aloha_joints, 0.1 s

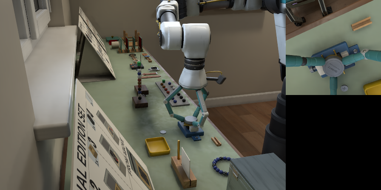R joints 92 5 -97 89 -96 82 -139, 441 152 762, 1 1 -100, 71 70 1, 35, tips 0 -23 166, 21 12 166, -20 12 166. Torso joints 255. Camera 637 915 1213, -5 -92 -40, -100 7 -2
[1.606, 0.082, -1.695, 1.560, -1.667, 1.434, -2.428, 0.20, 0.000, -0.023, 0.166, 0.021, 0.012, 0.166, -0.020, 0.012, 0.166, 0.255]

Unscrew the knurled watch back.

[1.614, 0.073, -1.705, 1.551, -1.656, 1.431, -2.813, 0.11, 0.000, -0.006, 0.157, -0.002, -0.001, 0.152, 0.003, 0.000, 0.153, 0.255]
